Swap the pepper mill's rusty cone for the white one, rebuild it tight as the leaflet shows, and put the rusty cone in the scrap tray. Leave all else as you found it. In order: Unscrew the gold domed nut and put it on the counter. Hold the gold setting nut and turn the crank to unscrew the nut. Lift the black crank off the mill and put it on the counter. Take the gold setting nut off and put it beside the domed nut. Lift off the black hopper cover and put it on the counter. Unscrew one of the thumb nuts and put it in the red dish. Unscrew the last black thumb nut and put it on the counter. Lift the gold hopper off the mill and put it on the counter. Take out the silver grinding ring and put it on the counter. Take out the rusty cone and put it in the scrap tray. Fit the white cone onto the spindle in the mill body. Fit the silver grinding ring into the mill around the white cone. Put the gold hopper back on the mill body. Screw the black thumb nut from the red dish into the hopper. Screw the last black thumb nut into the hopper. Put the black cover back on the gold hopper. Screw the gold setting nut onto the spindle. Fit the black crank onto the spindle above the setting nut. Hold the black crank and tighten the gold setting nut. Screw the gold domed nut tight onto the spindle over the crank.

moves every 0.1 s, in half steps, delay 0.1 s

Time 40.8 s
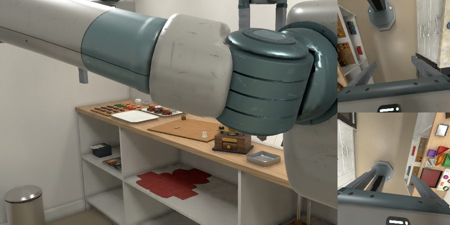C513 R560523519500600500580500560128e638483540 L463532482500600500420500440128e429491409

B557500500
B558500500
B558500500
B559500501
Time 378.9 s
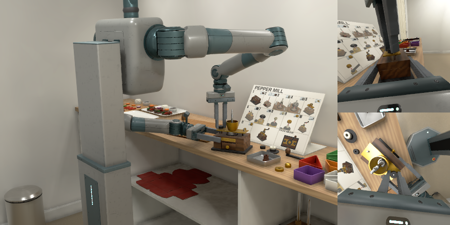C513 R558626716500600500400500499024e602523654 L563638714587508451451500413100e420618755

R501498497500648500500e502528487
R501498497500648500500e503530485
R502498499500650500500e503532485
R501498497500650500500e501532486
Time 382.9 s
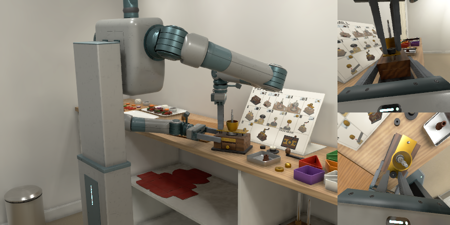C513 R558627716500600500487500401030e599557642 L563638714587508452451500413100e420618755

R499498498500352500500e512456509
R499498498500352500500e510458510
R497498499500350500500e509460511
R499498498500350500500e510460513
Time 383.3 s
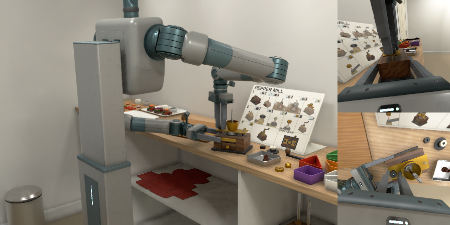C513 R558627716500600500562500421030e601550644 L563638714587508451451500413100e420618754

R497498499500350500500e508462514
R499498498500350500500e507462512
R499498498500352500500e505462513
R499498498500352500500
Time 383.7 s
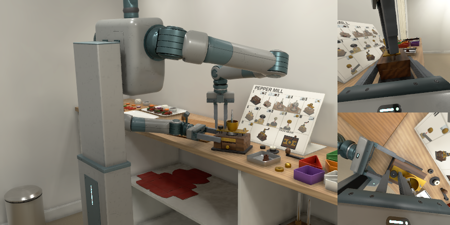C513 R558627716500600500600500491030e602544646 L563638714587508451451500413100e420618755

R497498499500352500500
R497498499500350500500
R499498498500350500500
R499498498500350500500e502464515
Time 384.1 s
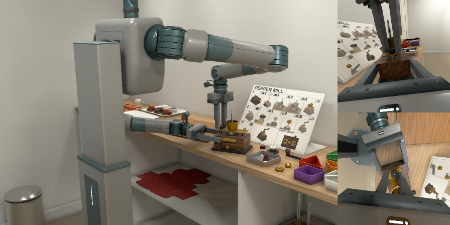C513 R558627716500600500575500566030e603538647 L563638714587508451451500413100e420618754

R499498498500350500500e502462515
R498498501500350500500e502462515
R498498501500350500500e500466516
R499500498500352500500e499468514
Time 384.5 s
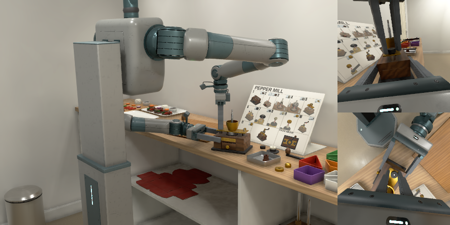C513 R558627716500600500504500600030e603533650 L563638714587509452451500413100e420618755

R499498498500352500500e499468514
R501498497500352500500e500468512
R499498498500350500500e498472513
R499498498500350500500e498470513
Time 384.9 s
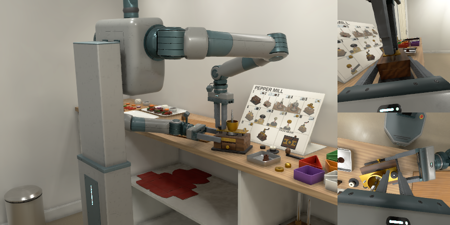C513 R558627716500600500431500572030e603527652 L563638714587509452451500413100e421618755

R499498498500350500500e498470513
R499498498500350500500e496472514
R499498498500358500500e499472510
R500496500500396500500e498478508
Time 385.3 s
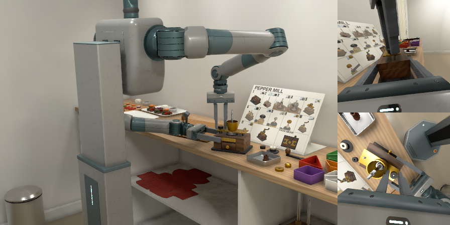C513 R558627716500600500400500499030e602523654 L563638714587509452451500413100e420618755

R497498499500440500500
hold
R499498498500492500480
hold
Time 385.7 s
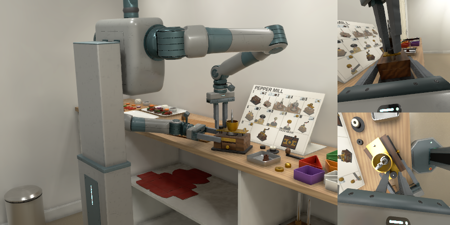C513 R558627716500600500407500465028e602520655 L563638714587508452451500413100e421618755

hold
hold
R499500498500508500500
R498500497500544500500
R498500497500588500500
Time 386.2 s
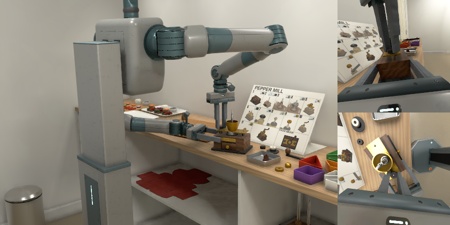C513 R558627716500600500406500465024e602520655 L563638714587508452451500413100e420618755

R499500498501624502500
R499500498501640502500e504526486
R499500498500648500500
R500500500500648500500
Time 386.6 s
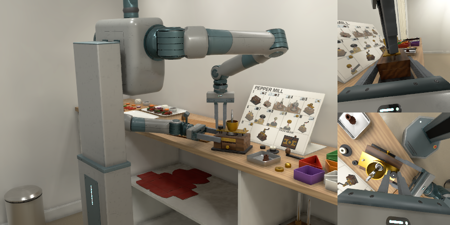C513 R558627716500600500404500528024e603524654 L563638714587508452451500413100e420618755

R502500499500650500500
R502500499500650500500
R503500498500650500500
R503500498500650500500e501532486
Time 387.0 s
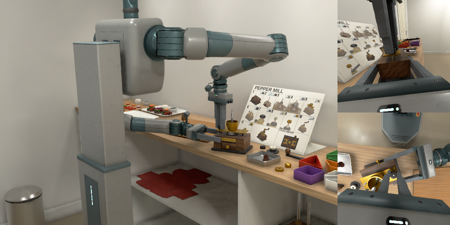C513 R557627716500600500454500589023e603528652 L563638714587508451451500413100e421618755

R502500496500650500500e499530487
R504500495500650500500e499530487
R503500494500650500500
R503500494499650498500
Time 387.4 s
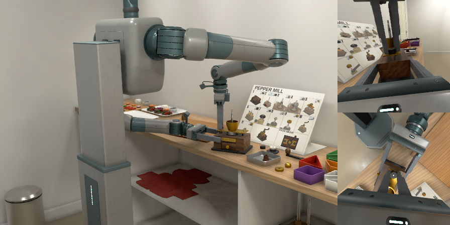C513 R557627717499600501522500597023e603533650 L563638714587508451451500413100e421618754

R503500494497650499500
R503500494498650501500
R502500492498650501500e497534486
R502500492498650501500e495534487
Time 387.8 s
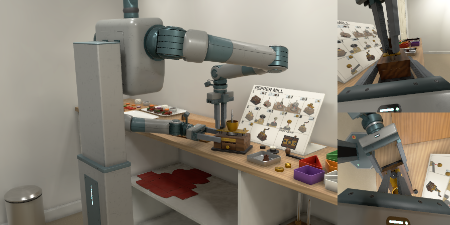C513 R558627717500600501591500542023e603539647 L563638714587508452451500413100e420618754

R500500491498650501500e496534489
R500500491498650501500e493538488
R500500491498650501500e493540488
R498500492498650501500e490540487
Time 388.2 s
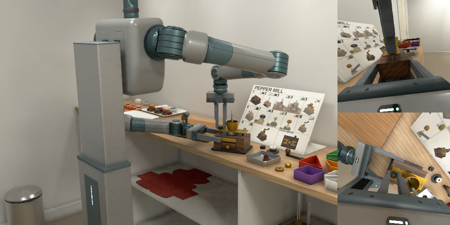C513 R558627717500600501596500473023e602544645 L563638714587508452452500412100e420618754

R498500492499650503500e490542487
R496500493499650503500e490542487
R496500493499650503500e490544487
R496500493499650503500e489544488
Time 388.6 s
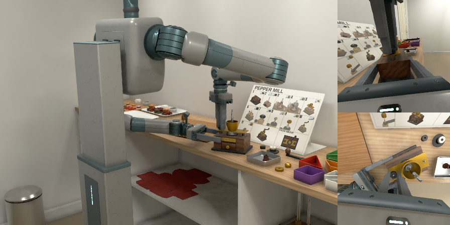C513 R559627717501600501537500407023e601550644 L563638714587508452452500412100e420618754

R495500496499650503500e486544487
R495500496501642502500e486544487
R496500498501604502500e488532491
R496500498501560502500
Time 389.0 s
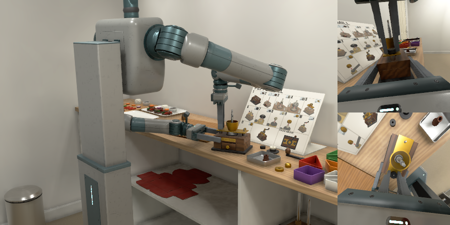C513 R559627716501600500460500408023e599557642 L563638714587508452452500413100e420618754

hold
hold
hold
hold
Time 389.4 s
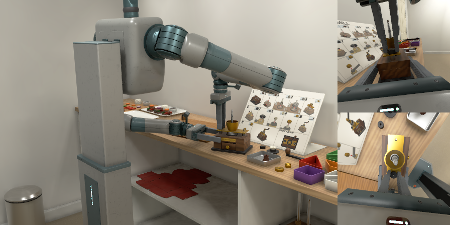C513 R559627716500600500445500417023e598559641 L563638714587508452451500413100e420618754

hold
R496500498500500500515
R496500498500500500507
hold
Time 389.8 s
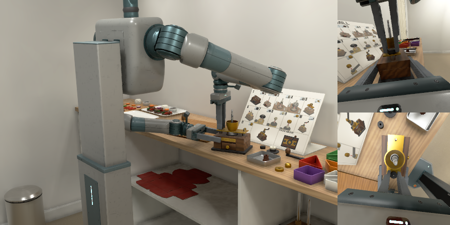C513 R558627716500600500444500417037e598559641 L563638714587509452451500413100e420618754

hold
R498498501501492502500
R498498501501454502500
R498498501500412500500
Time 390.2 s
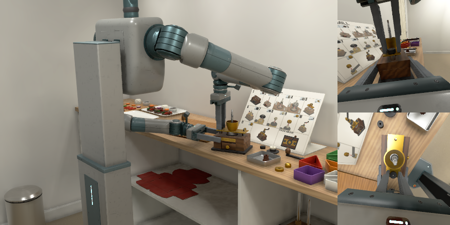C513 R558627716500600500446500416030e598559641 L563638714587508451451500413100e420618754

R497498499500376500500e513462511
R499498498500360500500e514456513
R499498498500354500500e513456511
R499498498500352500500e513458511
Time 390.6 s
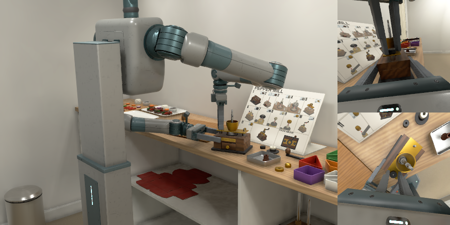C513 R558627716500600500497500400030e599555642 L563638714587508451451500413100e420618754

R499498498500350500500e511458512
R497498499500350500500e510460513
R500498500500350500500e507460512
R499498498500352500500e507462512
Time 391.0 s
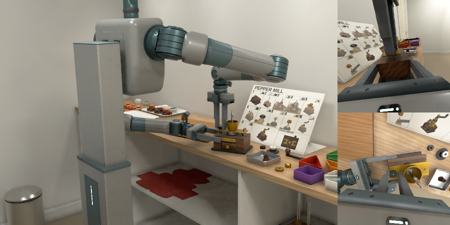C513 R558627716500600500577500436030e601548644 L563638714587508451451500413100e421618755

R500498500500352500500e505462513
R497498499500352500500e505462513
R497498499500350500500e503464514
R499498498500350500500e503464514
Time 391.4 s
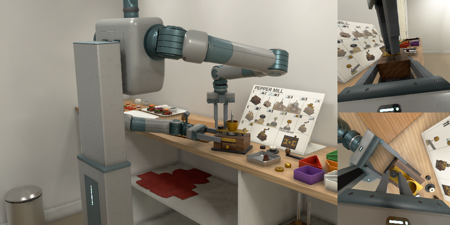C513 R558627716500600500600500501030e602542646 L563638714587508451451500413100e420618754

R500498500500350500500e503466514
R500498500500350500500e503464514
R500498500500350500500e502466515
R497498499502350499500e500466516
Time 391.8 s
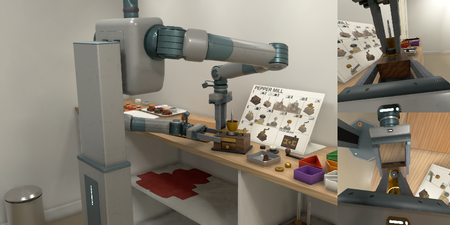C513 R558627716500600500568500573030e603537648 L563638714587508451451500413100e421618755

R499498498502352499500
R497498499500352500500
R499498498500352500500
R499498498500350500500
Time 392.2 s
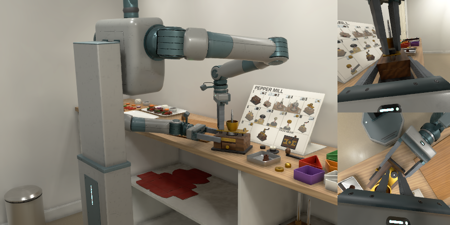C513 R558627716500600500484500599030e603531650 L563638714587508451451500413100e420618755

R499498498500350500500e499466514
R499498498500350500500e497468515
R500498500500350500500e497466515
R500498500500350500500e497466515
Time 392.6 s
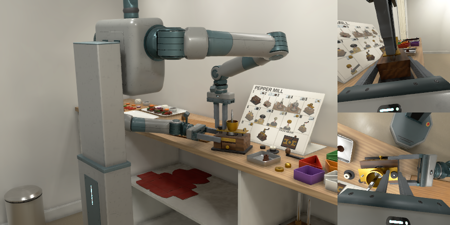C513 R558627716500600500417500556030e603526653 L563638714587508451451500413100e420618755

R499498498500350500500
R498498497500358500500
R499496498500396500500
R499498498500440500500
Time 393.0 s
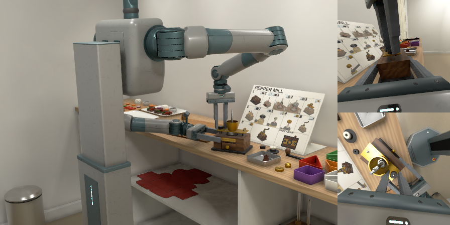C513 R558627716500600500402500481030e602521655 L563638714587508451451500413100e421618755

hold
R499500498500492500480
hold
hold
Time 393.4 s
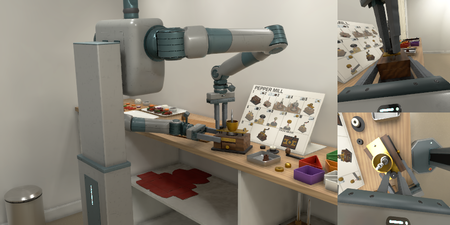C513 R558627716500600500407500464024e602520655 L563638714587508451451500413100e420618755

hold
R497498499500508500500
R497500499500546500500
R497500499500588500500
R499500498500624500500
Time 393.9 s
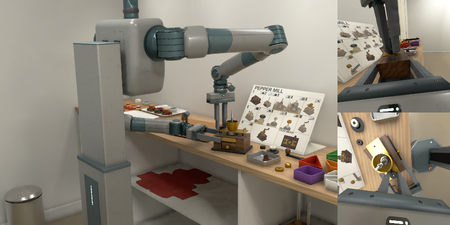C513 R558627716500600500405500469024e602520655 L563638714587508451451500413100e420618755

R499500498500640500500e504528486
R499500498500648500500e504526486
R500500500500648500500
R502500499500650500500
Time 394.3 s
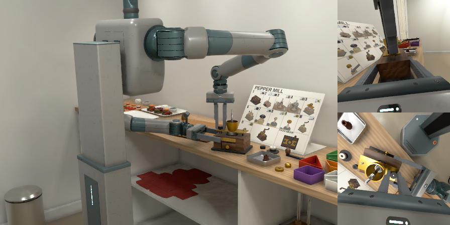C513 R558627716500600500407500537024e603524654 L563638714587508451451500413100e421618755

R502500499500650500500
R502500499500650500500
R502500496502650499500
R502500496502650499500e500532484
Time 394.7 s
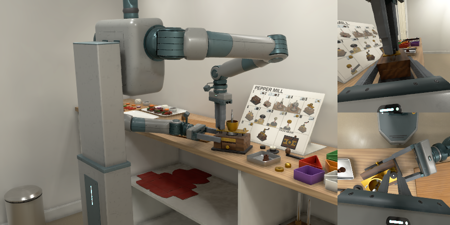C513 R557627716499600500463500593024e603530651 L563638714587508451451500413100e421618755

R502502496500650500500e500532484
R503500494500650500500e498532488
R503500494500650500500e498534485
R503500494499650498500
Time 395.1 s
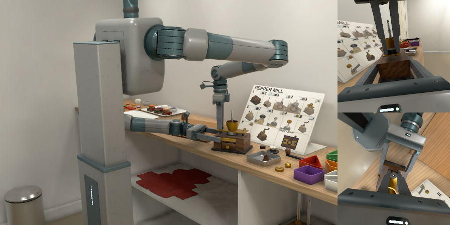C513 R557627717499600501542500591024e603535649 L563638714587508451451500413100e421618754

R502502492497650499500
R502502492498650501500
R501502490498650501500
R501502493498650501500e495536487
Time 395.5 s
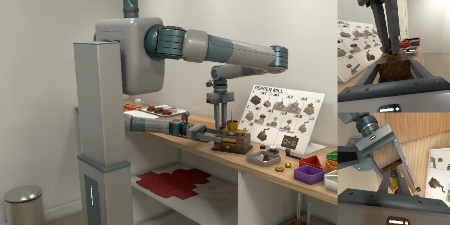C513 R558627717500600501591500542024e602540647 L563638714587509452451500413100e421618755

R499502494498650501500
R499502494498650501500
R499502494498650501500
R499502494498650501500e490540487
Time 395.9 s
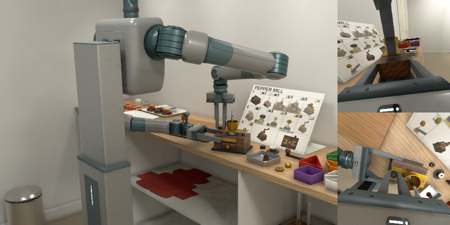C513 R558627717500600501589500454023e601546645 L563638714587508452451500413100e420618754

R499502494498650501500e490540487
R499502494499650503500e490540487
R497502495501650502500e489544488
R497502495501650502500e486546487
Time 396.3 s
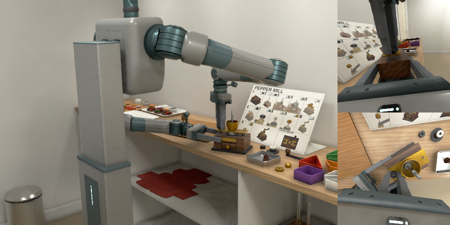C513 R558627717501600500527500404023e600552643 L563638714587508452451500413100e420618754

R497502495500642500500e486544487
R497502495500604500500
R497502495500560500500
hold
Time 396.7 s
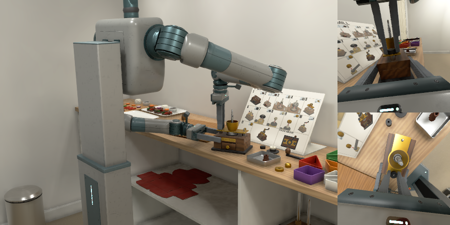C513 R558627716500600500454500411023e598558642 L563638714587508452451500413100e420618754

hold
hold
hold
R498502497
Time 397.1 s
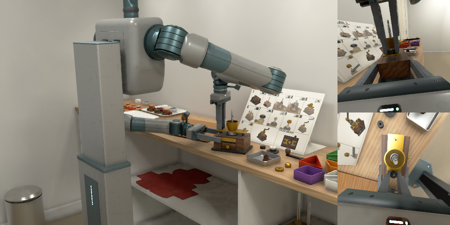C513 R558627716500600500444500417023e598560642 L563638714587508452451500413100e420618754

R496502498500500500514
R496502498500500500507
hold
hold
R497498499501490502500
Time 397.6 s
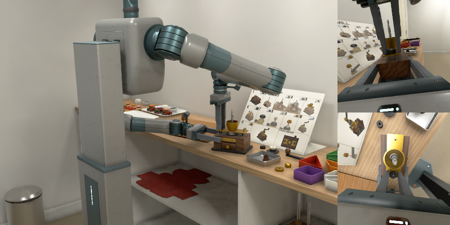C513 R558628716500600500444500417030e597560642 L563638714587508451451500413100e420618754

R497498499500454500500
R499496498500410500500
R500496500500376500500e514462508
R500496500500360500500e515456510
